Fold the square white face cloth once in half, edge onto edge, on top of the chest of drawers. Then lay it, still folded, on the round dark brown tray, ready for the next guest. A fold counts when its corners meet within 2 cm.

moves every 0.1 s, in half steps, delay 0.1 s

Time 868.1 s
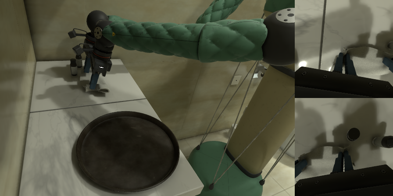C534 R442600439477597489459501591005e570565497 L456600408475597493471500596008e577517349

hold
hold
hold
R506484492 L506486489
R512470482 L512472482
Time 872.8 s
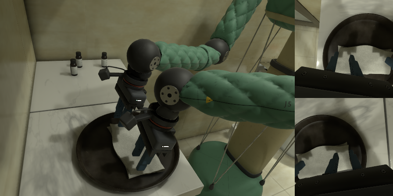C534 R488596359477597489459500591032e587563457 L504596323475597493471500596033e632508285

R536422525 L541420516e521474478
R538432526 L541432516e521478481
R532452521 L535452514e516486487
R523470513 L524470512
R511486509 L512486507
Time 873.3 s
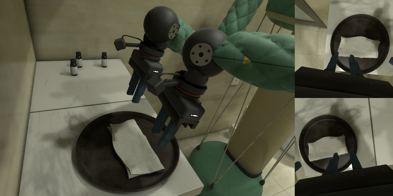C534 R497578365476597489459501591032e591566459 L514578326475597492471500596033e640500278

hold
hold
hold
R503496503
hold
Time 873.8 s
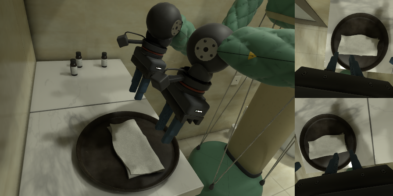C534 R498576365477597489459500591032e591566459 L515577327475597493471500596033e641499277

R503496505 L502496504
R502496507 L502496507
hold
L501496506
hold
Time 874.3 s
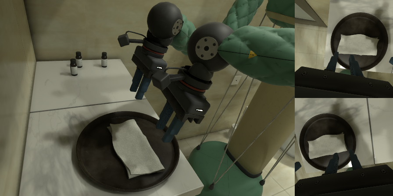C534 R498576366477597489459500591032e591567460 L515576327475597493471500596033e641499277

hold
hold
hold
hold
hold
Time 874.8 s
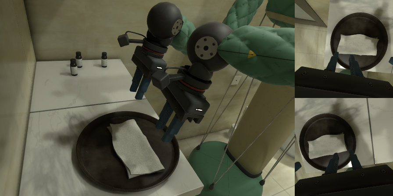C534 R498576366477597489459500591032e591567460 L515576327475597493471500596033e641499277

hold
hold
hold
hold
hold
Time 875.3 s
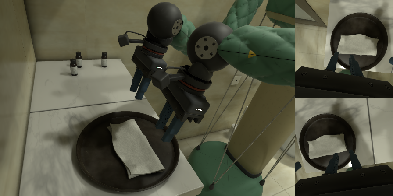C534 R498576366477597489459500591032e591567460 L515576327475597493471500596033e641499277

done
